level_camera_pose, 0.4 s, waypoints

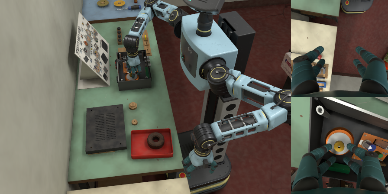R -110 1137 1267, 0 100 0, -39 0 92, 34, tips 18 -25 131, 19 25 131, -19 17 129, -19 -17 129. L 167 1029 572, 0 100 0, 97 0 24, 76, tips 19 46 131, 19 -46 131, -19 -46 131, -19 46 132. Base. Camera 2030, -3 73 68, 100 4 0
R472784567500600500461500592034t500500500i500500500m500500500r500500500 L542757393500600500597500524076t500500500i500500500m500500500r500500500 B500500500

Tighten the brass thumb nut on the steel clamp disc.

R468784569500600500400500503034m500507502r500493502 L542757393500600500597500524075t500499499
